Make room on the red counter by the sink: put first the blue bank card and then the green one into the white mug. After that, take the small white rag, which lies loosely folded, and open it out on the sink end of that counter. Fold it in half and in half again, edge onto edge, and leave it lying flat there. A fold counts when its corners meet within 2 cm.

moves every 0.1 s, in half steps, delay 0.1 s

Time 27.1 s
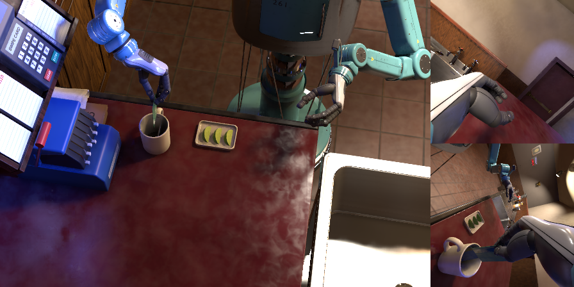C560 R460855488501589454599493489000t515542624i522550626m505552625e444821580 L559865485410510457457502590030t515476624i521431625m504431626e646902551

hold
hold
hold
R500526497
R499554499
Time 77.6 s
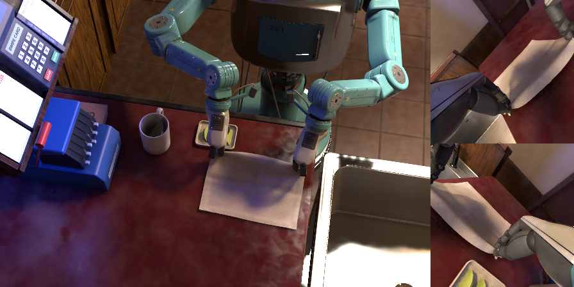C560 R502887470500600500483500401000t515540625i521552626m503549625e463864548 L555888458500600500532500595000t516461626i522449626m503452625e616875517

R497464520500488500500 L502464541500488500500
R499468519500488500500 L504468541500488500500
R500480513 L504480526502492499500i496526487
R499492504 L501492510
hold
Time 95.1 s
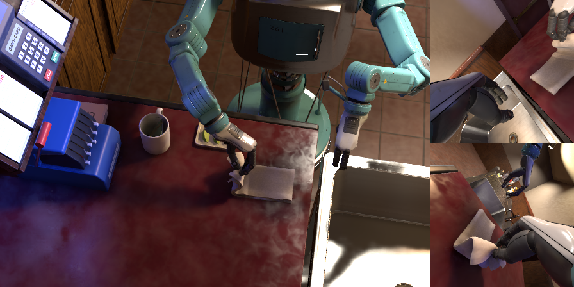C560 R518881452502592461593485468001t515536625i521552626m505551626e479864540 L579874457498600492521508598024t515473625i521434626m504434625e635869518

R560526492
R557534494498502499500
R553538495
R544538495
R534532496500500500500
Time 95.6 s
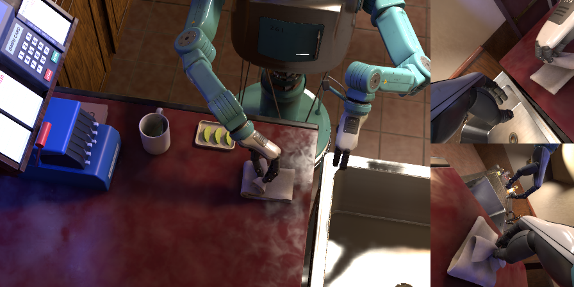C560 R533889450501591460593484467001t514536625i521552626m505551626e485868539 L579874457498600492521508598024t515473625i521434626m504434625e635869518

R524526495
R514516498
hold
hold
hold
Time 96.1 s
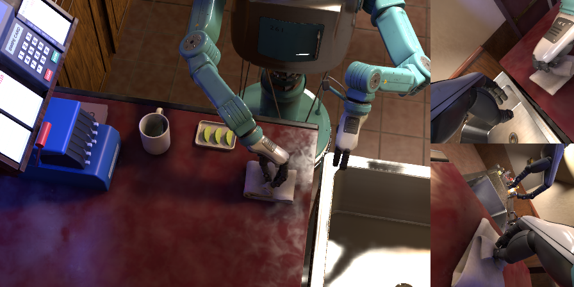C560 R538893450501591460593484467001t514536625i521552626m505551626e488871538 L579874457498600492521508598024t515473625i521434626m504434625e635869518

hold
R515502495
R527504494t505538481
R526504496t504528487i499485492m500493494
Rt502506496i500503498m499508499
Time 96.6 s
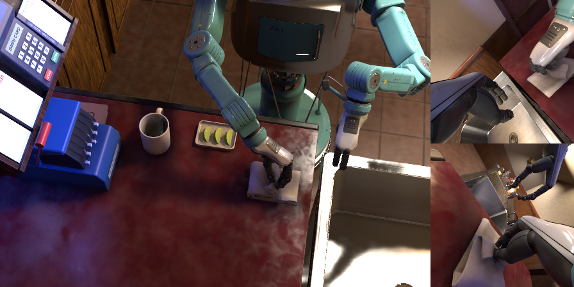C560 R541894449501592460593484467001t514536625i521552626m505551626e491870537 L579874457498600492520508598024t515473625i521434626m504434625e635869518

Rt500490499i499516500m500515500
Rt499487499i495519500m500514499
Rt500485501i496517500m500515500
Rt500488501i498507500m500507500
Rt500492501i500501500
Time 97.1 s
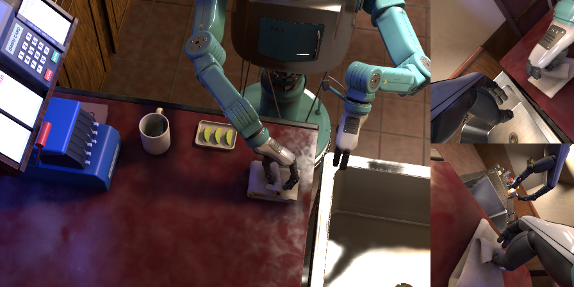C560 R542894449501591460593484467030t515525624i521571625m504568625e492870537 L579874457498600492521508598024t515473625i521434626m504434625e635869518

Rt501494500i501498500
R504496499t501497500m500499500
R506490498i500499500
R508480498t501500501
R508472500t501502501
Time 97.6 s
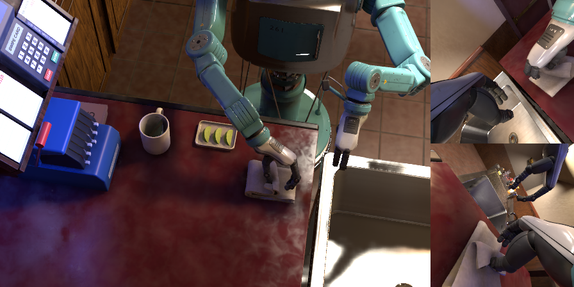C560 R542892449501592460593484467036t515519624i521570625m504569625e493869537 L579874457498600492521508598024t515473625i521434626m504434625e635869518

R508468500t501503500
R508466500t500504500
R505464503500502500500
R500460506498504499500t500503500
R494454514493506496500e457490504
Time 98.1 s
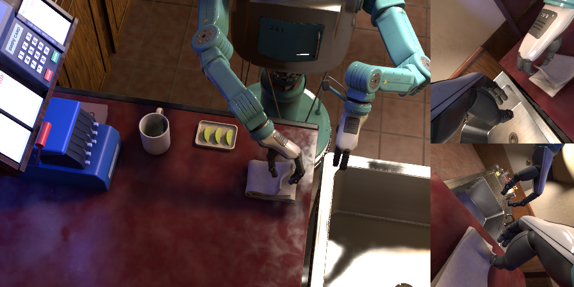C560 R544883449501591460593484466031t515523625i521570625m504569625e497864537 L579874457498600492520508598024t515473625i521434626m504434625e635869518

R489452518492506494500
R490468515494504495500
hold
hold
hold
